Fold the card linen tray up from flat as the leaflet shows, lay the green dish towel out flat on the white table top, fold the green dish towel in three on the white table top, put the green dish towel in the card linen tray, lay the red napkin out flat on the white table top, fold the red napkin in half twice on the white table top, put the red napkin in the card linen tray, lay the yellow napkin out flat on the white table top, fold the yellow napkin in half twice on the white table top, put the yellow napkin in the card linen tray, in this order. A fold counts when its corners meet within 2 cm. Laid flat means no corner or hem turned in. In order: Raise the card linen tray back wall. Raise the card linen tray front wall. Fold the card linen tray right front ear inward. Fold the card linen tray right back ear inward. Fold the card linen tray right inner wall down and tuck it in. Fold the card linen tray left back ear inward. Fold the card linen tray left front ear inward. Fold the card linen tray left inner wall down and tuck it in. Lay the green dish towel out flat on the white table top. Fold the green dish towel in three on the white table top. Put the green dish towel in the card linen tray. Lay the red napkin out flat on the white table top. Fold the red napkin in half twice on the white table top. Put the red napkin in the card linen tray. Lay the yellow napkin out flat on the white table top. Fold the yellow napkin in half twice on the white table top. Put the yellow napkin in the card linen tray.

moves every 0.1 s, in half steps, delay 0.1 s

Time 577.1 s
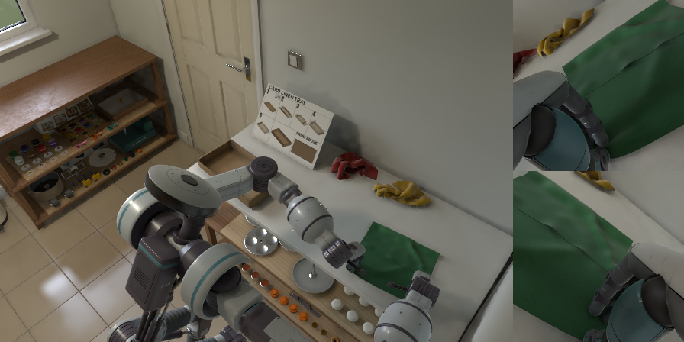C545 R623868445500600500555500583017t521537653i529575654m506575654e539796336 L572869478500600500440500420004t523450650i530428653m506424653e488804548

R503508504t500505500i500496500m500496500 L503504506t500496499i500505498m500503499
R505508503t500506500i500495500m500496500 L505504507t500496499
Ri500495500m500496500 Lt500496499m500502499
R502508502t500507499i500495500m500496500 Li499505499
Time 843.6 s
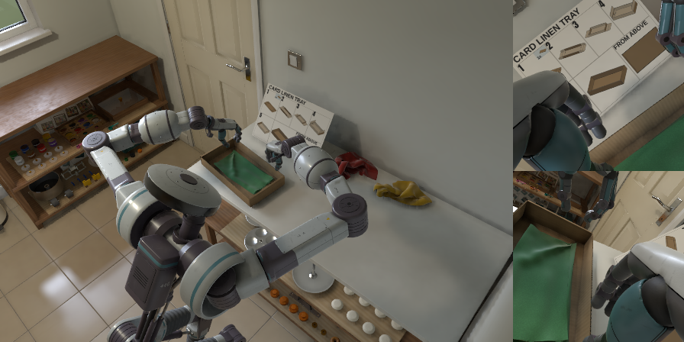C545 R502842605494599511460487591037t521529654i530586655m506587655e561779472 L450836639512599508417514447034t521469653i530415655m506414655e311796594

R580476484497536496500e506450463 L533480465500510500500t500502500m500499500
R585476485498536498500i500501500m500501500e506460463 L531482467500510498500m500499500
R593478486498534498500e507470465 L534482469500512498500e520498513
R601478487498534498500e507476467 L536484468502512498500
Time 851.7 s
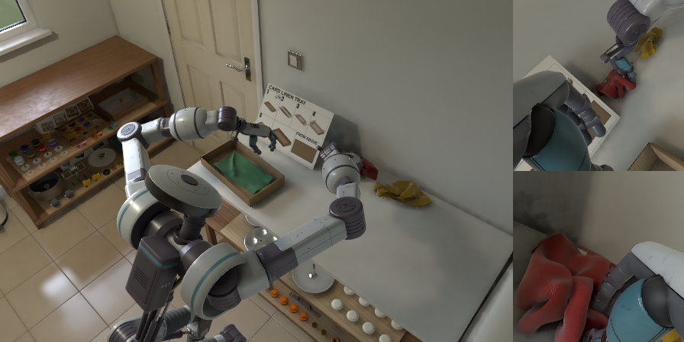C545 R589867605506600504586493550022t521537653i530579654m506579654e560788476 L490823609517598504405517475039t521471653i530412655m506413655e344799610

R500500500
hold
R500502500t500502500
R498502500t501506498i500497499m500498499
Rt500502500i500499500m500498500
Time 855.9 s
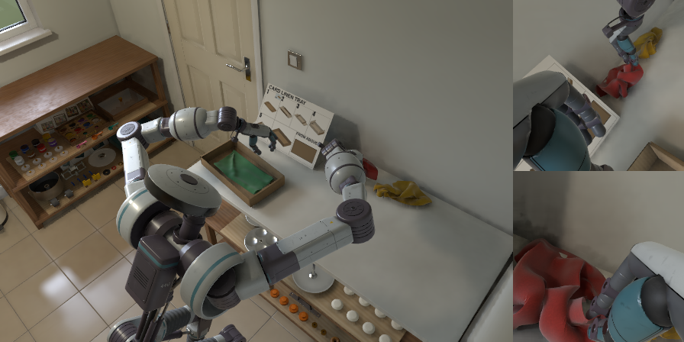C545 R588853596506600504586493550000t520548654i530565656m506561655e564779466 L490823609517598504405517475039t521471653i530412655m506413655e344798610

hold
R497480492500498498500
R496460486502498498500
R493448481502496498500
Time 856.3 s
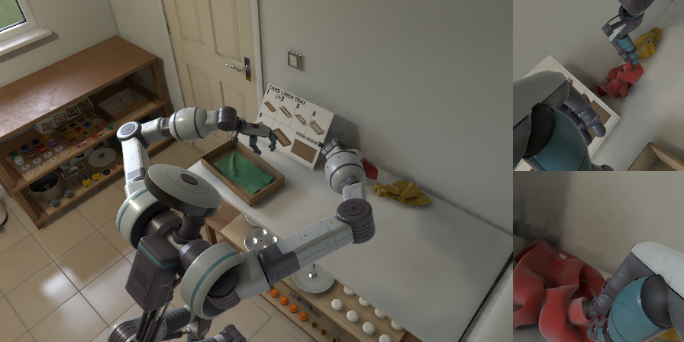C545 R588851595507600504586492551000t520548654i530565656m506561655e564778465 L490823609517598504405517475039t521471653i530412655m506413655e344798610

R493448479502496498500e506472471
R491446481502496498500e504466471
R493446481502496498500e504468471 L500500500
R493442479501496496500e504470471
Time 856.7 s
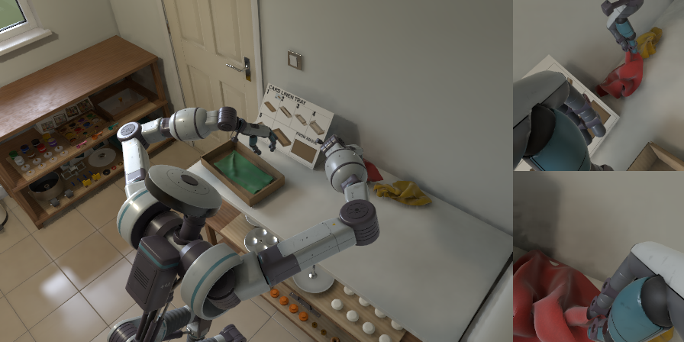C545 R586840591509599506584489553000t520548654i530565656m506561655e565773459 L490823609517598504405517475039t521471653i530412655m506413655e344799610

R490442475501496496500e503472469
R490436473501496496500e503470465
R490430473504494497500e502466461
R489426469503494495500
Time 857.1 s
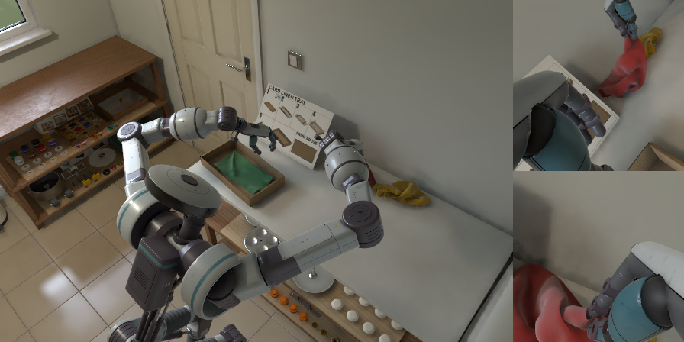C545 R585827586512599508582486555000t520548654i530565656m506561655e566766453 L490823609517598504405517475039t521471653i530412655m506413655e344798610

R489424465505494493500
R487424466505494493500
R487420466505494493500e499466452
R484418464505492493500e496464450
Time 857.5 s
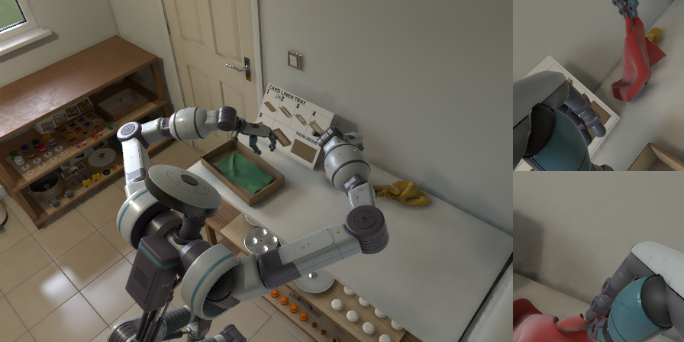C545 R582811579516598512579479558000t520548654i530565656m506561655e566760443 L490823608517598504405517475039t521471653i530412655m506413655e344798610

R484418462505492493500e496468448
R488420461505492493500e498474448
R490420461507492493500
R490420463507492493500e505500453
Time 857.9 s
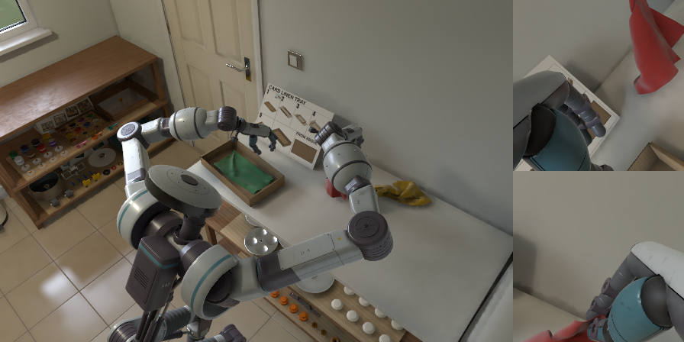C545 R580794572521596518574472561000t520548654i530565655m506561655e566754432 L490823609517598504405517475039t521471653i530412655m506413655e344799610

R490422461505494493500e506508457
R491422465507494493500e504508461
R489422465507492493500e506514463
R489426465507492493500
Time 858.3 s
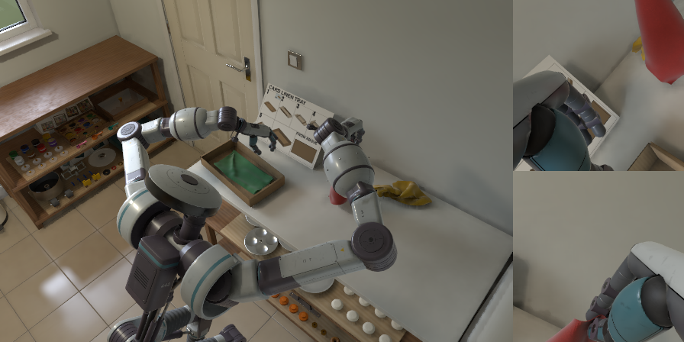C545 R578778564525594524569465563000t520548654i530565655m506561655e566754423 L490823609517598504405517475039t521471653i530412655m506413655e344798610

R491430467507494493500
R492436471507494493500e502510473
R490438473507494493500e505516479
R492444475505494493500e501508478
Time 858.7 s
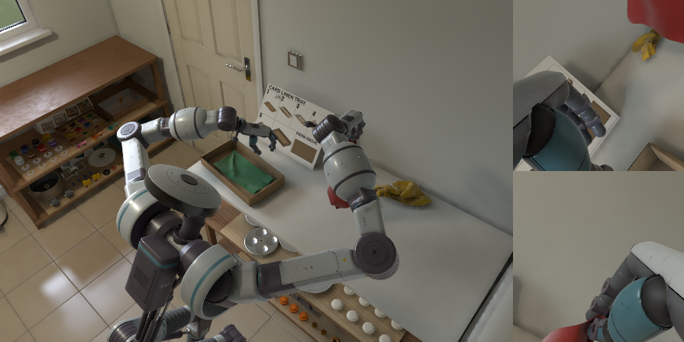C545 R575763558529591530564458565000t520548654i530565655m506561655e567756416 L490823608517598504405517475039t521471653i530412655m506413655e344798610

R494444475505494495500e496494474
R494448475505494495500
R494446477505494495500e501502482
R495454479505496495500e505514491
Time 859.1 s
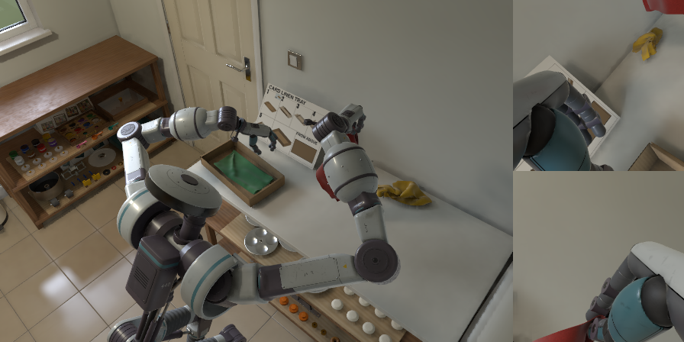C545 R574752553532588535559453565000t520548654i530565655m506561655e567756411 L490823609517598504405517475039t521471653i530412655m506413655e344798610

R496460484505496495500e503512493
R499478492
hold
hold
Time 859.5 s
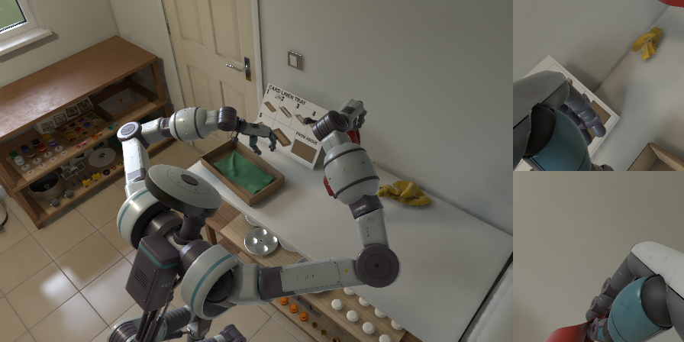C545 R574745550533586538556450565000t520548654i530565655m506561655e567758409 L490823609517598504405517475039t521471653i530412655m506413655e344798610

hold
R500500500
hold
hold
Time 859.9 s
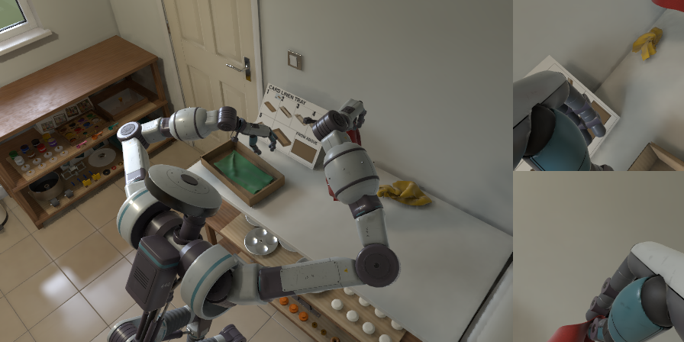C545 R574745550533586538556450565000t520548654i530565655m506561655e567758409 L490823608517598504405517475039t521471653i530412655m506413655e344798610

hold
hold
hold
hold
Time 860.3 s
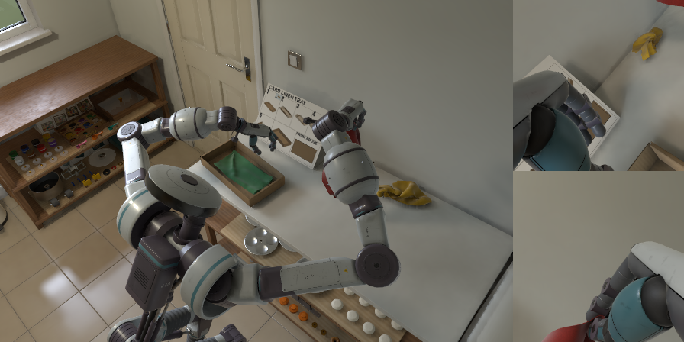C545 R574745550533586538556450565000t520548654i530565655m506561655e567758409 L490823608517598504405517475039t521471653i530412655m506413655e344798610

hold
hold
hold
hold
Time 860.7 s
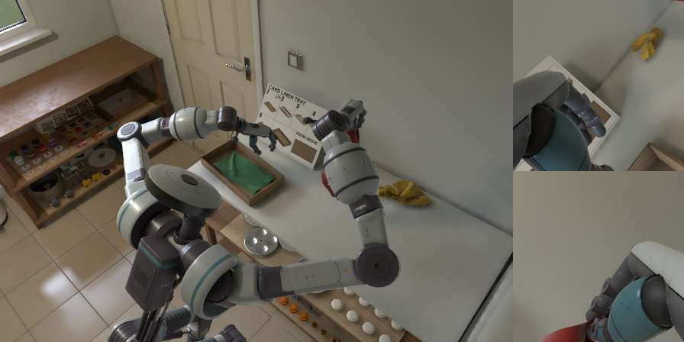C545 R574745550533586538556450565000t520548654i530565655m506561655e567758409 L490823608517598504405517475039t521471653i530412655m506413655e344798610

hold
hold
hold
hold
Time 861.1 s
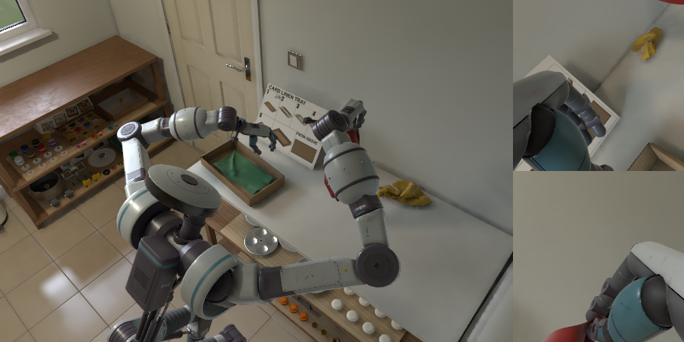C545 R574745550533586538556450565000t520548654i530565655m506561655e567758409 L490823608517598504405517475039t521471653i530412655m506413655e344798610

hold
hold
hold
hold
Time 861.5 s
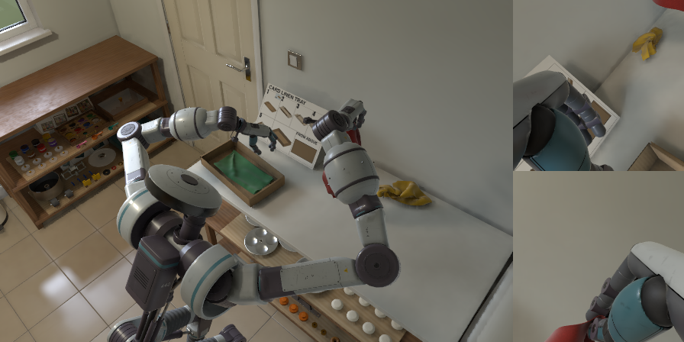C545 R574745550533586538556450565000t520548654i530565655m506561655e567758409 L490823608517598504405517475039t521471653i530412655m506413655e344798610

hold
hold
hold
hold
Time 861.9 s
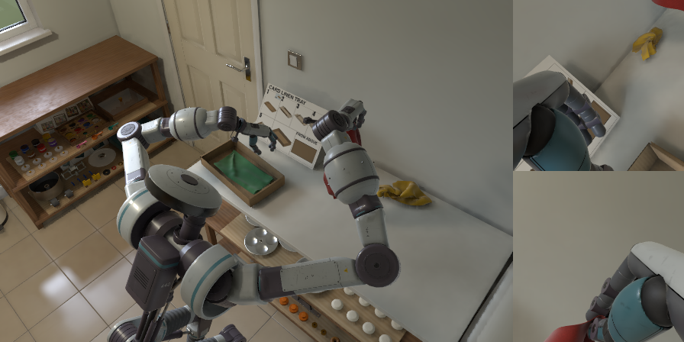C545 R574745550533586538556450565000t520548654i530565655m506561655e567758409 L490823608517598504405517475039t521471653i530412655m506413655e344798610

hold
hold
hold
hold
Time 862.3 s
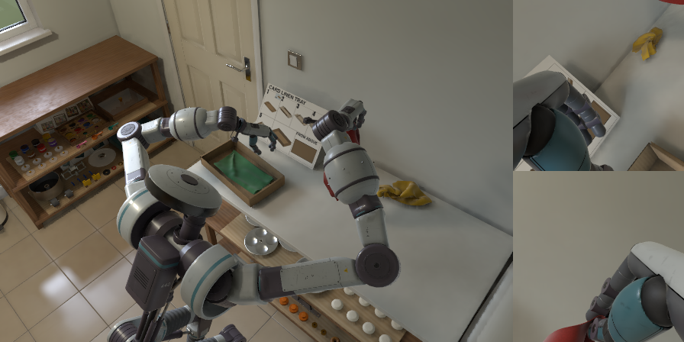C545 R574745550533586538556450565000t520548654i530565655m506561655e567758409 L490823609517598504405517475039t521471653i530412655m506413655e344798610

hold
hold
hold
hold
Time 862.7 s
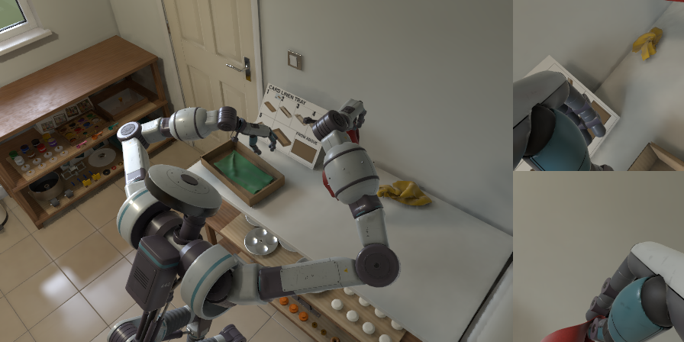C545 R574745550533586538556450565000t520548654i530565655m506561655e567758409 L490823609517598504405517475039t521471653i530412655m506413655e344798610

hold
hold
hold
hold
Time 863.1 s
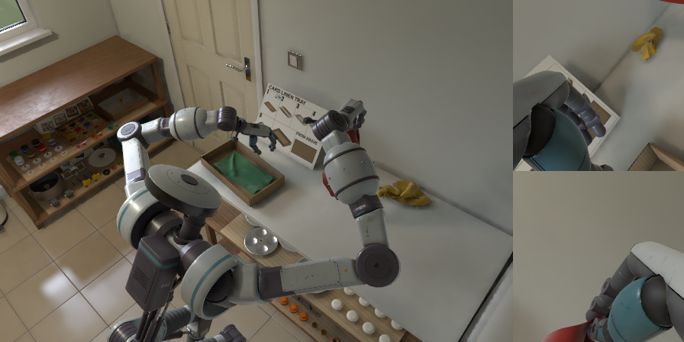C545 R574745550533586538556450565000t520548654i530565655m506561655e567758409 L490823608517598504405517475039t521471653i530412655m506413655e344798610

hold
hold
hold
hold
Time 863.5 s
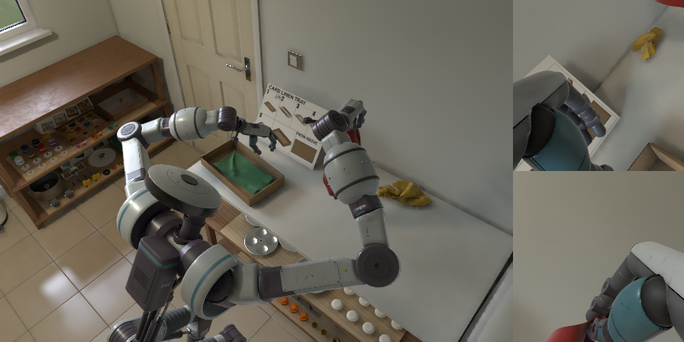C545 R574745550533586538556450565000t520548654i530565655m506561655e567758409 L490823608517598504405517475039t521471653i530412655m506413655e344798610

hold
L504498497495494495500t500501500m500499500
L507496493491490491500
L509496491486486490500
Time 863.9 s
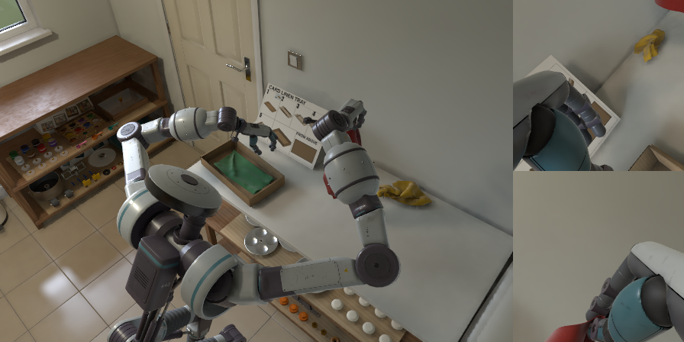C545 R574745550533586538556450565000t520548654i530565655m506561655e567758409 L491823608519598502406519472039t521472653i530412655m506412655e344799610

L510496488484486490500i500499500
L512496486484484488500
L514496484484484486500
L518496483481482485500
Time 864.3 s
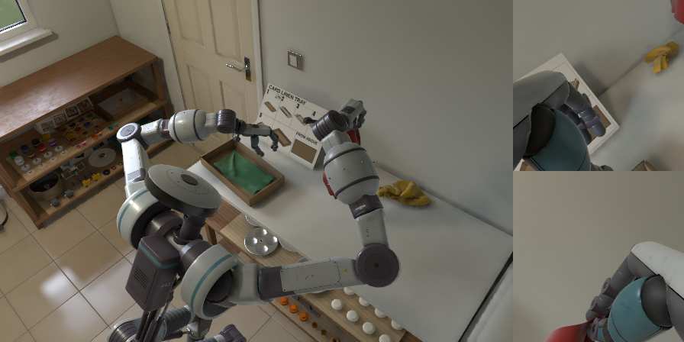C545 R574745550533586538556450565000t520548654i530565655m506561655e567758409 L493822605526596494411522460040t521472653i530412655m506412655e343800610

L519496481481482485500t501501500
L523496476479480485500
L524496472479478483500
L527498468477476481500
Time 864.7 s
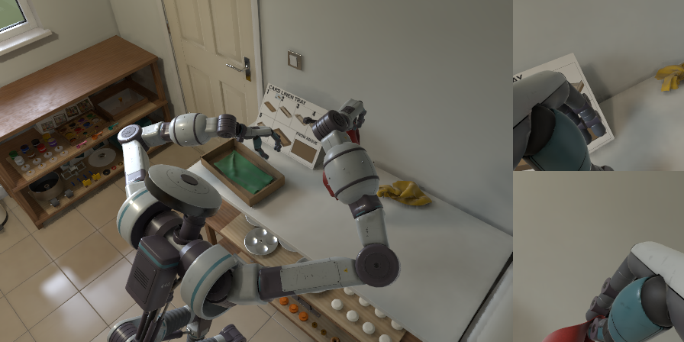C545 R574745550533586538556450565000t520548654i530565655m506561655e567758409 L498820600538591485420525445041t522473653i530411655m506412655e343802610

L529500467477476481500i500499500m500499500
L533498465477476481500
L535500462475476482500e529520506
L536500458475476482500
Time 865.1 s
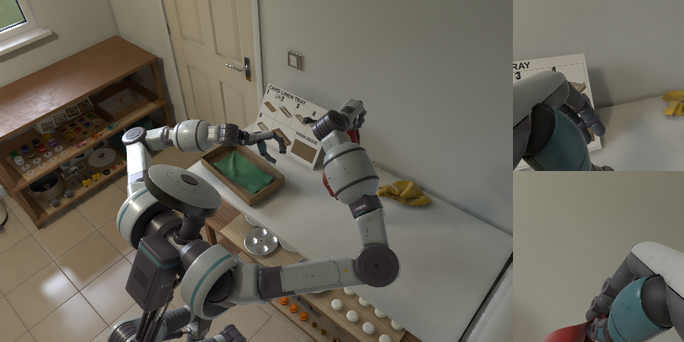C545 R574745550533586538556450565000t520548654i530565655m506561655e567758409 L505820593553582478434523429042t522473653i530411655m506411655e347806611

L538500458477476481500t500501500
L539502454477478481500
L543502453479478483500
L543502451479480485500e568538506
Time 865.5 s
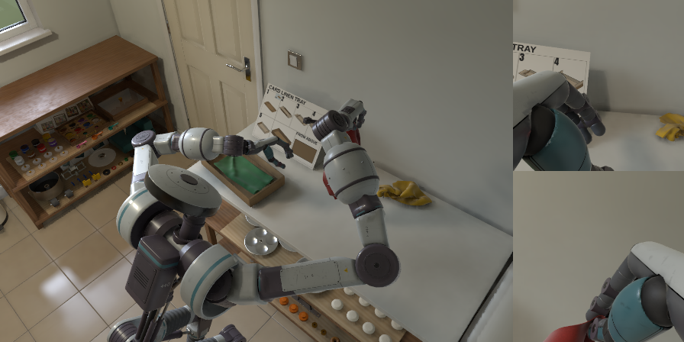C545 R574745550533586538556450565000t520548654i530565655m506561655e567757409 L513819584567570475450517415043t522473653i530410655m506411655e355813612

L541500453479480485500t500501500i500499500m500499500e569538504
L540500456481480485500e571538501
L538500456484482486500
L538502458484484488500
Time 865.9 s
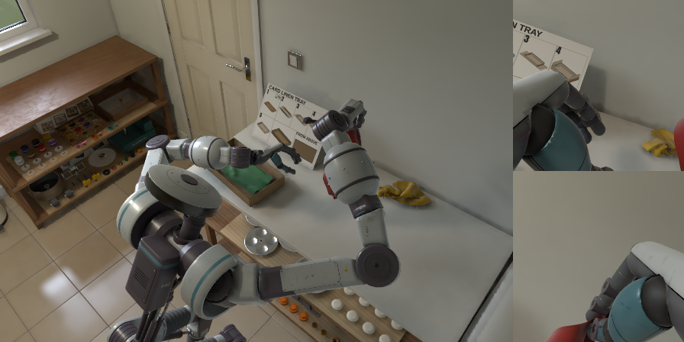C545 R574745550533586538556450565000t520548654i530565655m506561655e567758409 L522819574577559476464510407044t521474653i530410655m506410655e370821613

L536502460486486488500
L536502460486486490500e571536489
L533502463488486490500e567530488
L521500477
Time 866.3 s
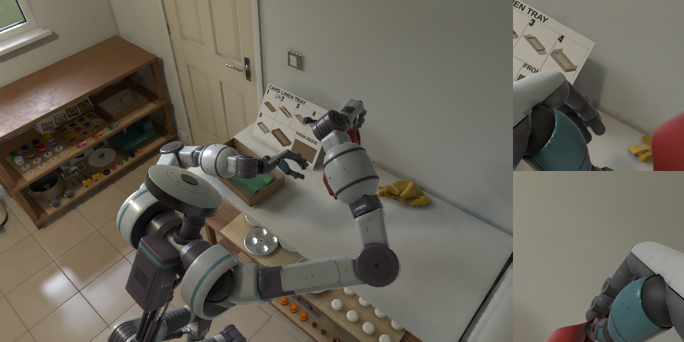C545 R574745550533586538556450565000t520548654i530565655m506561655e567758409 L530818566584550478474502403044t521474653i530409655m505410655e384829611

L509502491498496498500
hold
hold
hold
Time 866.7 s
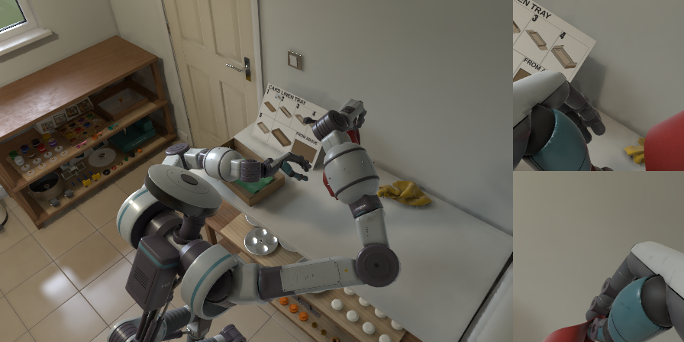C545 R574745550533586538556450565000t520548654i530565655m506561655e567758409 L532818564585548480477500403044t521474653i530409655m505410655e390831610

hold
hold
hold
hold
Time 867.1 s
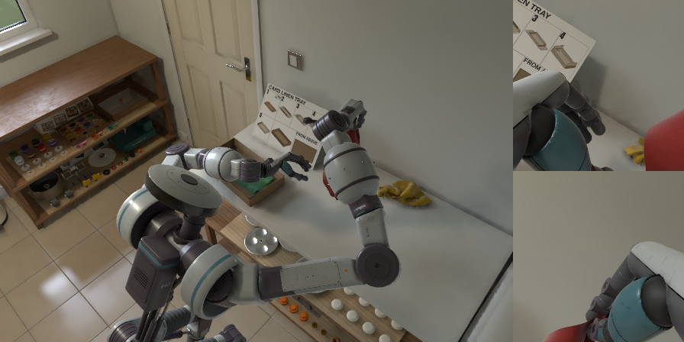C545 R574745550533586538556450565000t520548654i530565655m506561655e567758409 L532818564585548480477500403044t521474653i530409655m505410655e390831610

hold
hold
hold
hold
